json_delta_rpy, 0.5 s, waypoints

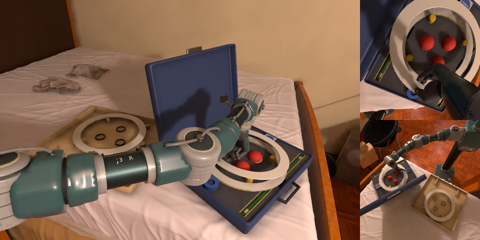R 443 -580 108, -45 59 -67, 41 -53 -75, 5, tips 14 38 124, 23 59 125, 6 57 125, -10 43 56, -22 42 51. Base. Camera -179 -452 648, 85 2 -53, 5 -100 4

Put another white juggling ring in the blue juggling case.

{"arm": {"position": {"x": 0.9, "y": -0.4, "z": -4.2}, "rotation": {"roll": -0.4, "pitch": -0.3, "yaw": 0.1}, "grip": 0.00, "thumb": {"thumb_x": 1.5, "thumb_y": 9.4, "thumb_z": -3.0}, "index": {"index_x": -1.0, "index_y": -7.6, "index_z": -2.7}, "middle": {"middle_x": -0.6, "middle_y": -6.7, "middle_z": -2.8}, "ring": {"ring_x": -0.1, "ring_y": -0.6, "ring_z": 0.3}, "little": {"little_x": 0.5, "little_y": -0.4, "little_z": 0.3}}, "base": {"forward": 0.0, "left": -0.1, "turn_left": 0.0}}
